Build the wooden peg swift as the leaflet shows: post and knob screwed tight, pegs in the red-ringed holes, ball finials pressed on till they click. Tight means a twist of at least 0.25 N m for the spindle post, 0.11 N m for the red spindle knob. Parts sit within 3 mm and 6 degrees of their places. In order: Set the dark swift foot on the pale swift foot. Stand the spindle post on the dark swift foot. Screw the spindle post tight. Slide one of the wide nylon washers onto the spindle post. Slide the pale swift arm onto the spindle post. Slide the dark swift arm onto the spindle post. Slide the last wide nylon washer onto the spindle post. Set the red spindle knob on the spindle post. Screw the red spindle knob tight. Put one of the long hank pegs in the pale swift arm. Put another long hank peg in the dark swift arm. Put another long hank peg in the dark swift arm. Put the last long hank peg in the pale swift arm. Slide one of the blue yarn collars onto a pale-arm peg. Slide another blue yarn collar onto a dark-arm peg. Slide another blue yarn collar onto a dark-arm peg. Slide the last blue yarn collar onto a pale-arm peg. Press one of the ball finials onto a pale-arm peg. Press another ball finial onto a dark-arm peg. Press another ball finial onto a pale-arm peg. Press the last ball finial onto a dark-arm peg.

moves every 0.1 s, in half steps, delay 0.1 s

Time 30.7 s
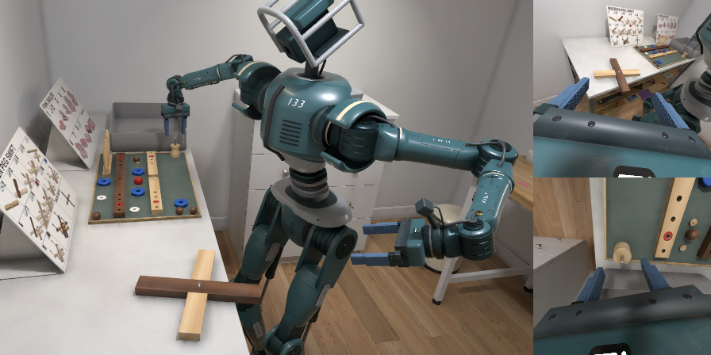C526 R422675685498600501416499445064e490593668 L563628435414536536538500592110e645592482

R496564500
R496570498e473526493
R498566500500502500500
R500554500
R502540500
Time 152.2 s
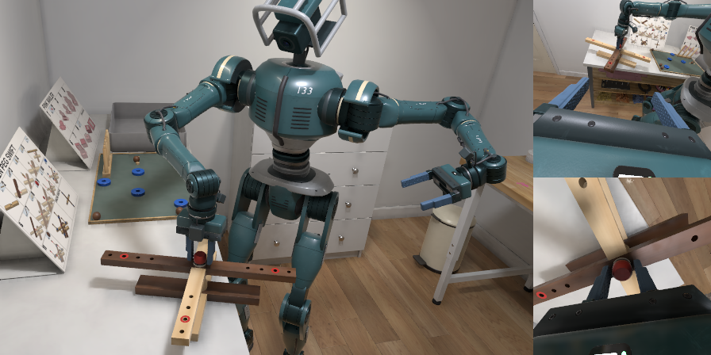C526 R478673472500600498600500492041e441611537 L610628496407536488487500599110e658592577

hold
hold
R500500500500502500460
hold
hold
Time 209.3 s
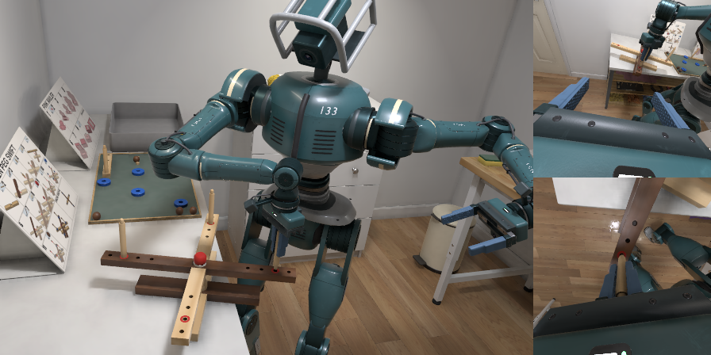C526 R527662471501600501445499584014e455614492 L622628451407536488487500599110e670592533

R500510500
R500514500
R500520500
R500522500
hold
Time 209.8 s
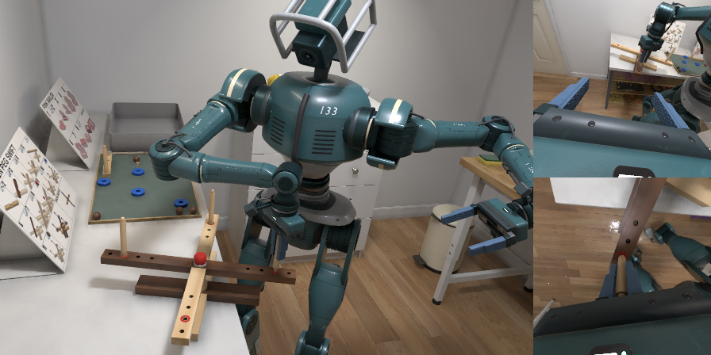C526 R527666471501600501445499584014e455616493 L622628451407536488487500599110e670592533

R500504500
hold
hold
hold
hold
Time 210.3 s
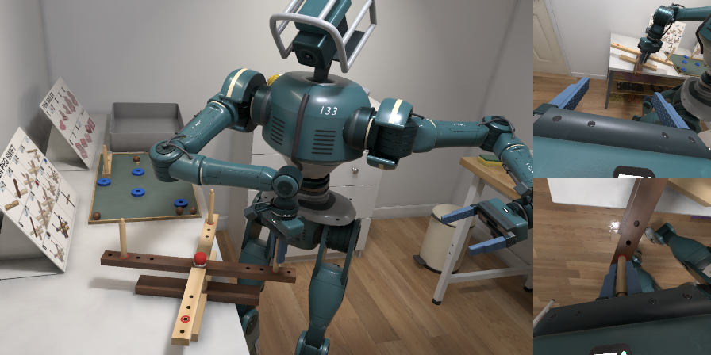C526 R527667471501600501445499584014e455616493 L622628451407536488487500599110e670592533

R500500500500502500520
hold
hold
hold
hold
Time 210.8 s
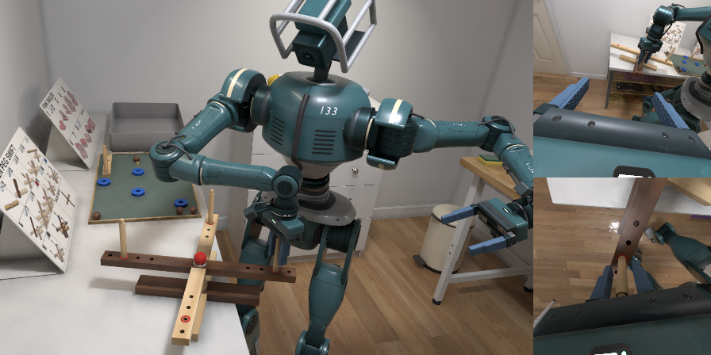C526 R527667471501600501446499584034e455616493 L622628451407536488487500599110e670592533

hold
R496494498
R483476488
R474460483
R475454489
R472456499
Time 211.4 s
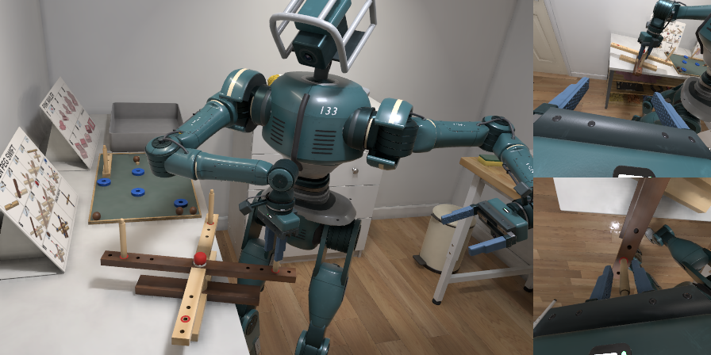C526 R523661469501600501446500584034e453613493 L622628451407536488487500599110e670592533

R456470517
R436486533
R418496545
R408500550
R406502550
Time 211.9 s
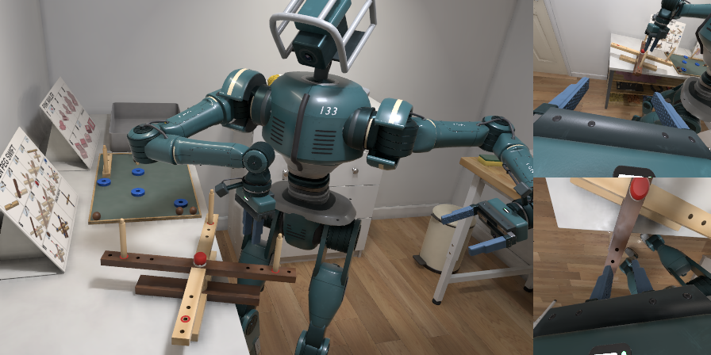C526 R504655478501600501446500584034e435609507 L622628451407536488487500599110e670592533

R408502550
R407500552
R407498554
R405498555
R405500555
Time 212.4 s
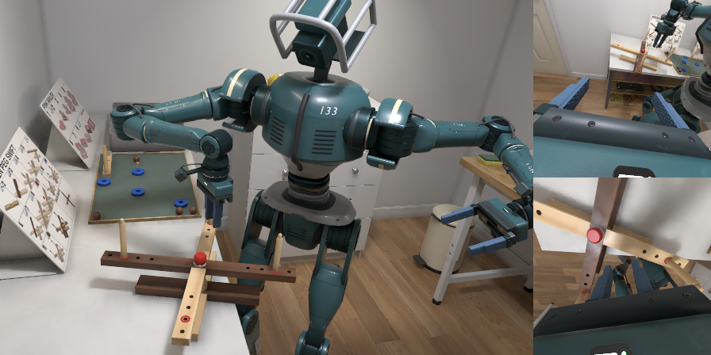C526 R479655492501600501446500584034e418606537 L622628451407536488487500599110e670592533

R407498554
R409498556
R409500560
R410500564
R414500569
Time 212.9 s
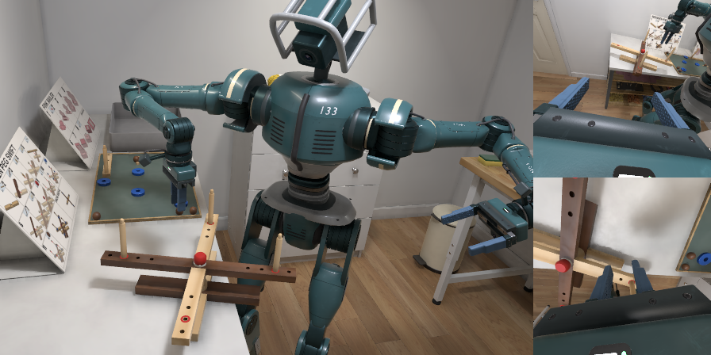C526 R454655508501600501446500584034e416597574 L622628451407536488487500599110e670592533

R415498571
R417496573
R421498573e551466597
R423502576
R421502577500498500500
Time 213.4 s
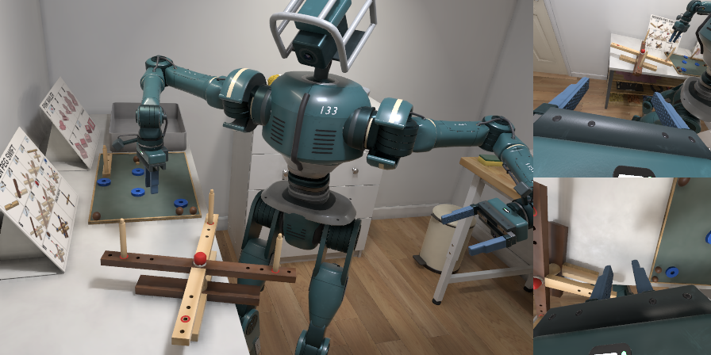C526 R432655528501600501446500584034e429586603 L622628452407536488487500599110e670592533

R425502578
R427500576
R427500578e546486541
R428502580e542492537
R432502583
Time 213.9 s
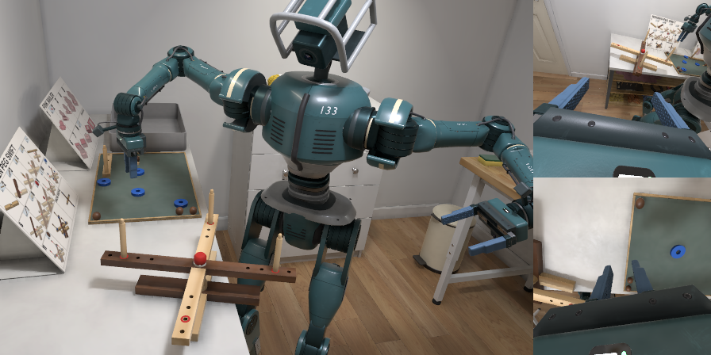C526 R412655550501600501445500584034e442581616 L622628451407536488487500599110e670592533

R436500585
R437504589
R437506591e520502514
R439506592e517504512
R443504590e509506507
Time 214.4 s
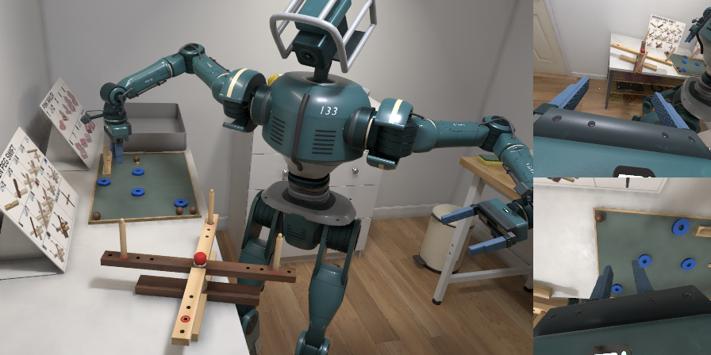C526 R395656574501600501445500584034e449580621 L622628451407536488487500599110e670592533

R445502592e504510504
R447504591
R447506593
R447506595
R449506595
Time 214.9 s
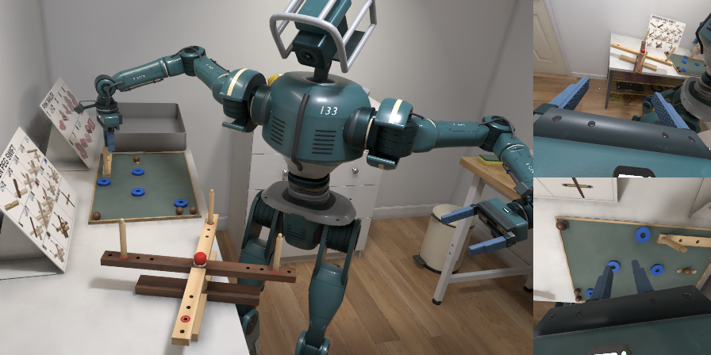C526 R381657598501600501445500584034e450581621 L622628451407536488487500599110e670592533

R451508593e477524487
R451510589e468528480
R457512576e465526476
R472520549e472526481
R485526524e483516486
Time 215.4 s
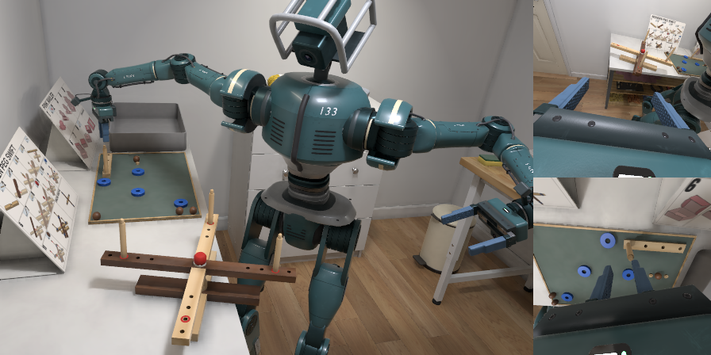C526 R369661622502600501445500584034e441589616 L621628451407536488487500599110e670592533

R493516509e493508493
hold
R500500500
hold
R500508500
R502528502
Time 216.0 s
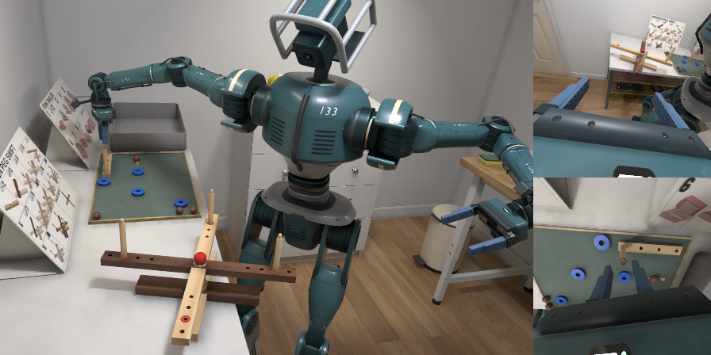C526 R368663623501600501445500584034e440590615 L622628451407536488487500599110e670592533

R502548504
R500566504
R498574500
R500568500
R500554500
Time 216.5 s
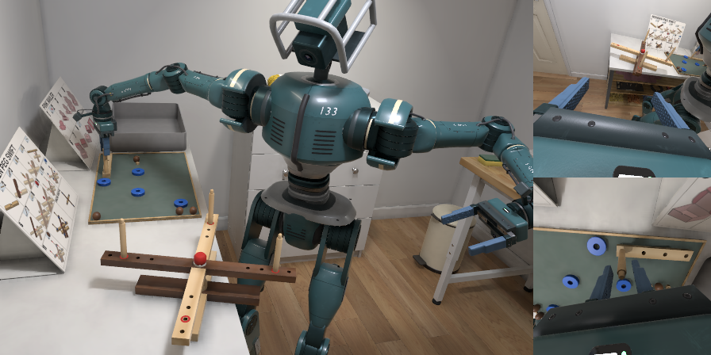C526 R368679623501600501445500584034e436598611 L622628451407536488487500599110e670592533

R500540500
R500526500
R500512500
hold
hold
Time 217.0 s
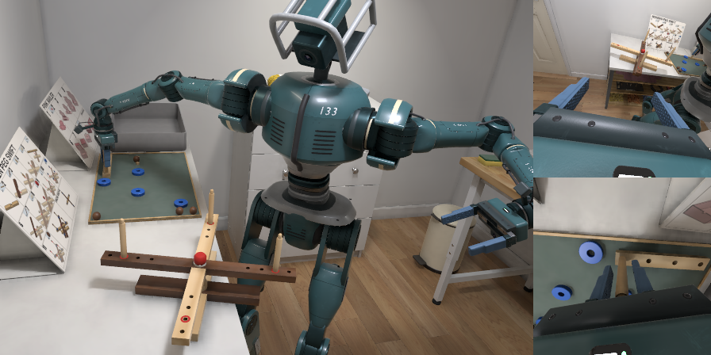C526 R368687623501600501445500584034e435601609 L622628451407536488487500599110e670592533

R500500500500502500466
hold
hold
hold
hold
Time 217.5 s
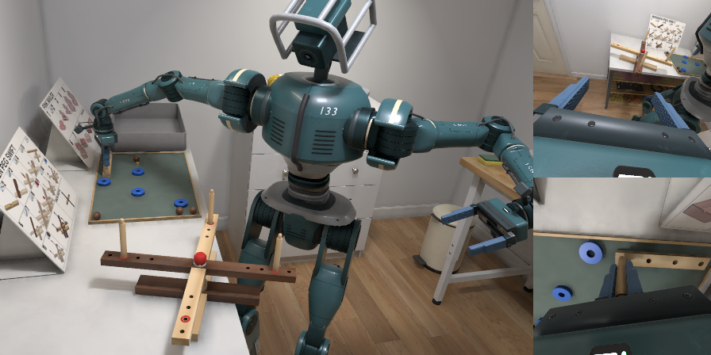C526 R368687623501600501446500584014e435601609 L622628451407536488487500599110e670592533

hold
R500492500
R502468498
R507452491e519472524
R518454468
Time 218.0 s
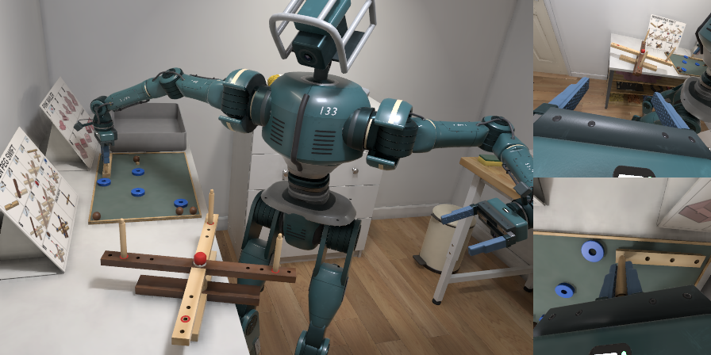C526 R369681623501600501446499584014e437598612 L621628451407536488487500599110e670592533

R531464443
R543472422
R551478409
R551480405e524470517
R551480407e519478512
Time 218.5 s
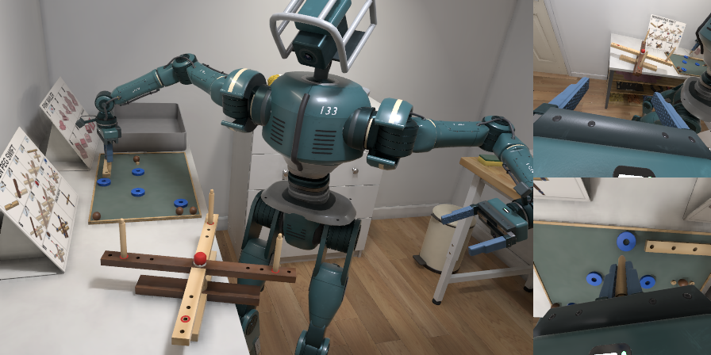C526 R380673602500600502446499584014e446587619 L622628451407536488487500599110e670592533

R551484407e509482505
R549488407e504484500
R547486405e493490493
R549482405e489492491
R551480407e489494491
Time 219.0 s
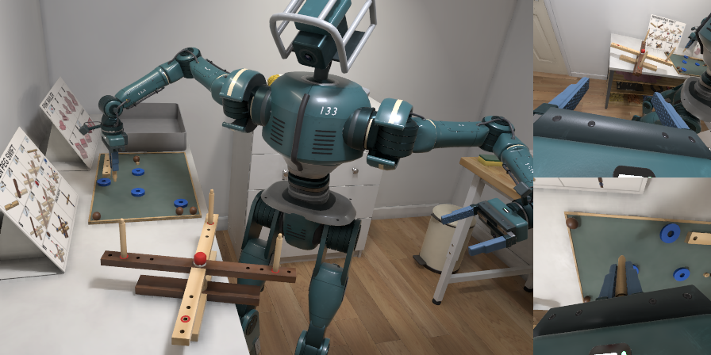C526 R393668576501600501446499584014e446582619 L621628451407536488487500599110e670592533

R553480407e485496488
R553480409e480502484
R551480409e472508479
R551482409e467512474
R551484407
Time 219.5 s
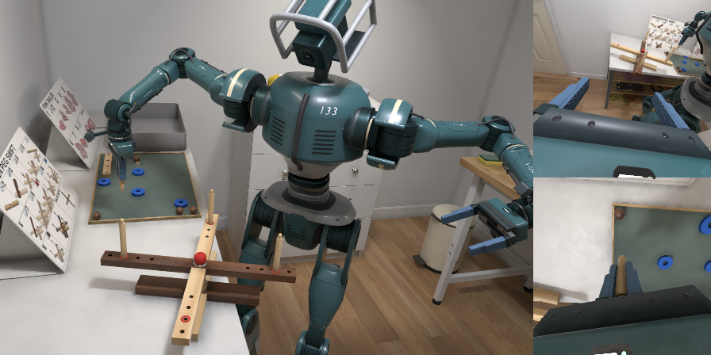C526 R406663553501600501446499584014e442583616 L622628452407536488487500599110e670592533

R553486407
R553486407
R553486407
R551488407
R551488407
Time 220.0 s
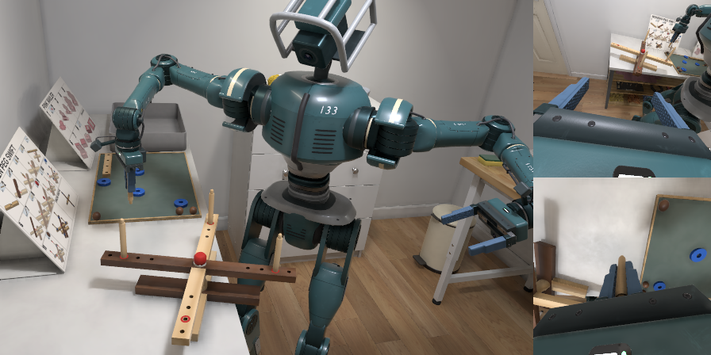C526 R420659528501600501446499584014e429587603 L622628451407536488487500599110e670592533

R551488405
R553488405
R553488405
R553490403
R553494403
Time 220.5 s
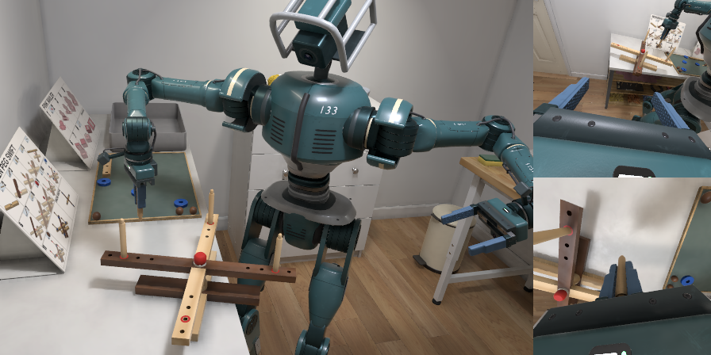C526 R436656499501600501446499584014e415596572 L622628451407536488487500599110e670592533

R553496403e489516386
R553496403498498500500
R553496405
R553498407
R553500405
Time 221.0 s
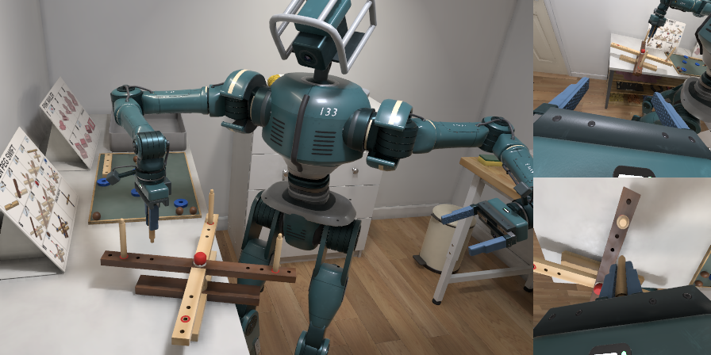C526 R450655473501600501445500584014e416600541 L622628451407536488487500599110e670593533

R555500408
R555500410
R553502409
R551504409
R549502407
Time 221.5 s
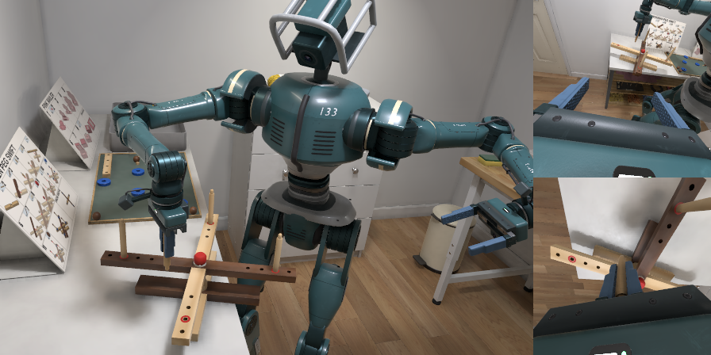C526 R464655450501600501445500584014e425602518 L622628451407536488487500599110e670593533

R549500407
R547502409
R542506418
R536516436
R520530462
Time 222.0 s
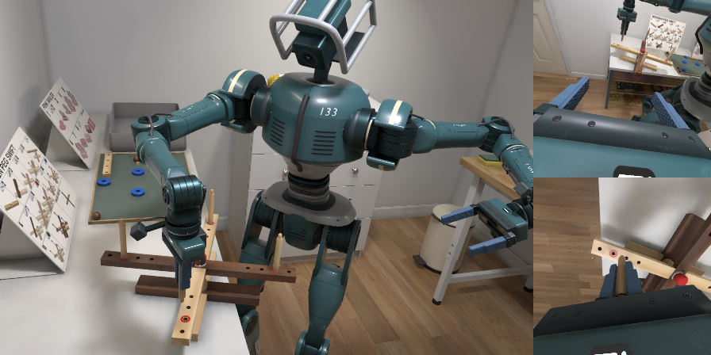C526 R477657425501600501445499584014e446602494 L622628451407536488487500599110e670593533

R506536483
R496522496
R498508500
hold
hold
R500502504
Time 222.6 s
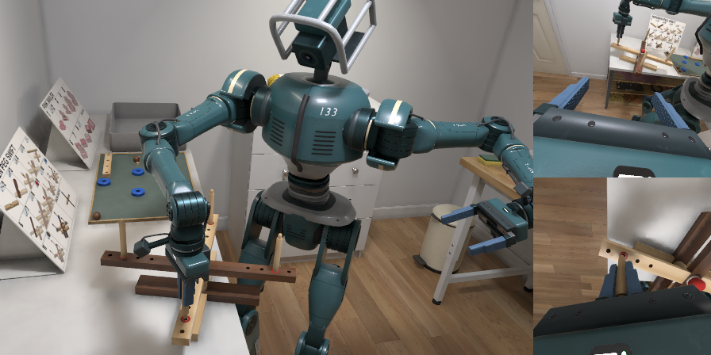C526 R478662423501600501445500584014e449605493 L622628451407536488487500599110e670593533

R499502506
R500502504502500500500
hold
hold
hold
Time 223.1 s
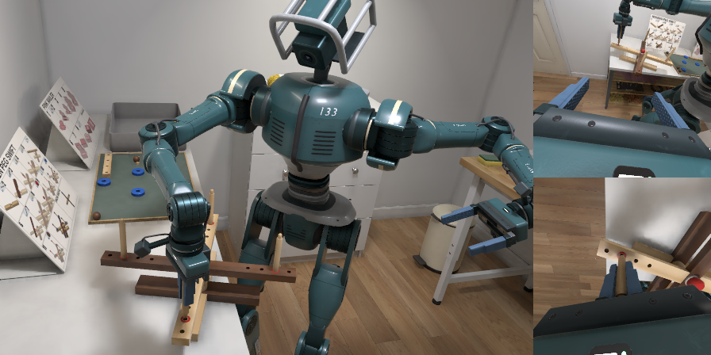C526 R478662424501600502445499584014e449605493 L622628451407536488487500599110e670593533

R500502500
R500504500498500500500
R500510500
R500514500
R500518500
R500520500
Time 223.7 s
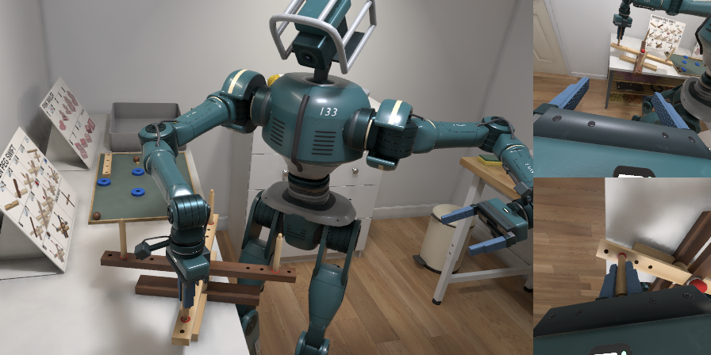C526 R478665424501600501445500584014e449606494 L622628451407536488487500599110e670593533

hold
R500504500
hold
hold
R500500500500500500540
R500500500500500500540
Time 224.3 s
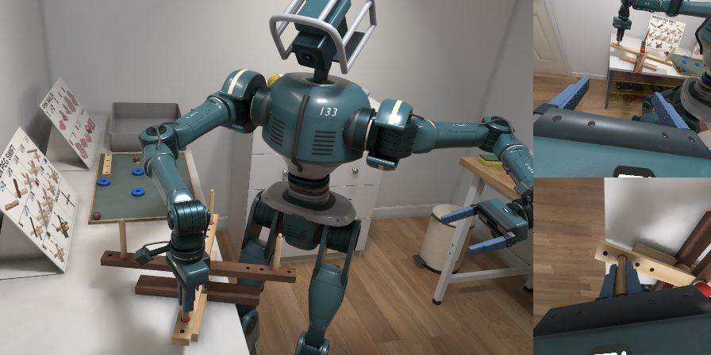C526 R478667424501600501445500584014e449607494 L622628451407536488487500599110e670593533

R500500500500500500540
R500500500500500500540
hold
hold
hold
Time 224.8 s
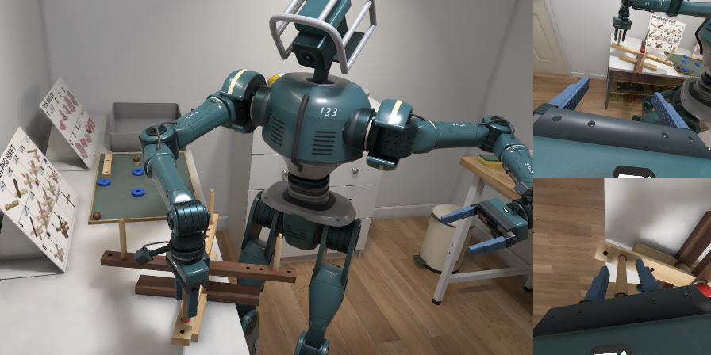C526 R478667424501600501445500584051e449607494 L622628451407536488487500599110e670593533

hold
R507488505
R519468512
R522440515500502502500
R517414510498504504500
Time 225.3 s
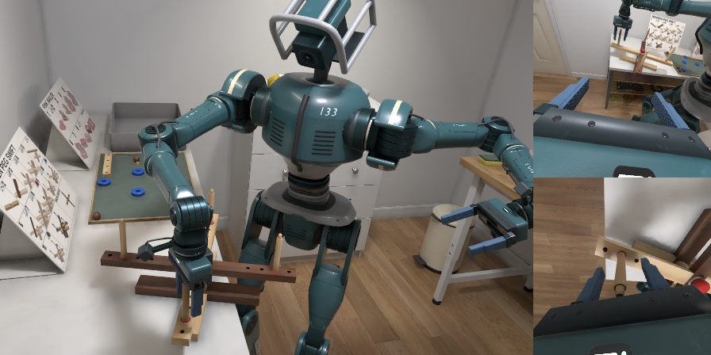C526 R480664425501600501445500584064e448606494 L622628451407536488487500599110e670593533

R505402513498504504500
R489406523497504506500
R467430542497504506500
R446460564497504506500
R433482579497504506500
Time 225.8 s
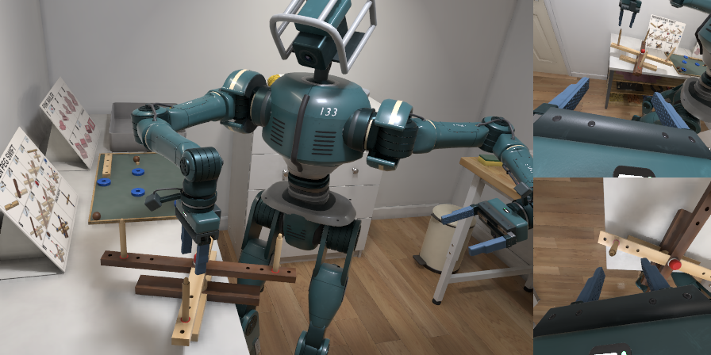C526 R477640433496600497449500586064e438594501 L622628451407536488487500599110e670593533

R430494585498504504500
R430500587500506504500
R430502587499506506500e441494590
R430502587497504506500
R434502587497504506500
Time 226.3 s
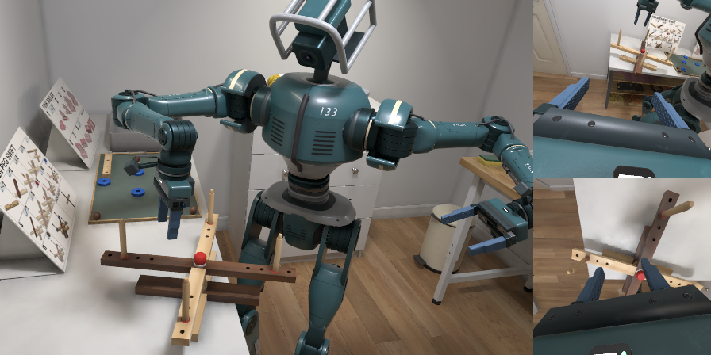C526 R459638456490599495453500588064e421593525 L622628451407536488487500599110e670592533

R437504589499504506500
R437504589499504506500
R437502589499504506500
R439498590499504506500
R439498590499506506500
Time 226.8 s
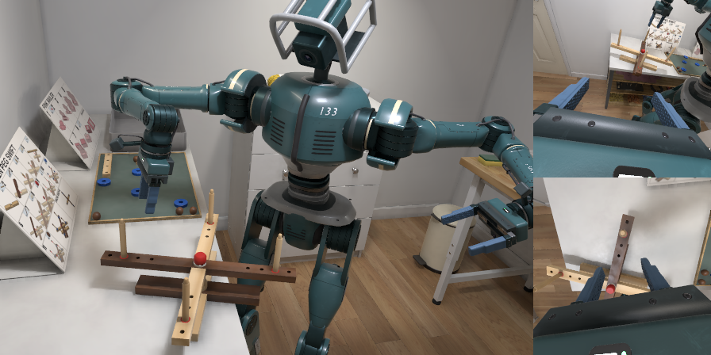C526 R443639478485599493456500590064e414594548 L622628451407536488487500599110e670592533

R437500591497506506500
R439500594497504506500
R443498594499504506500
R445498592499504506500
R447500595499506506500
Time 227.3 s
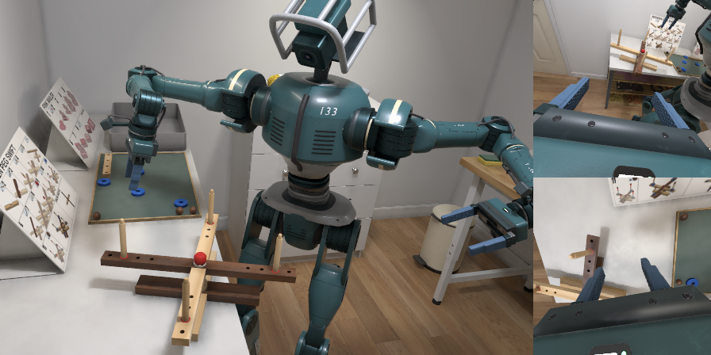C526 R425638506479597491460500592064e420592588 L622628452407536488487500599110e670592533

R449502595497506506500
R451504593497504508500e569494603
R451508595499504508500e574498589
R451514595499504506500e581496586
R451522597497506506500e584498574
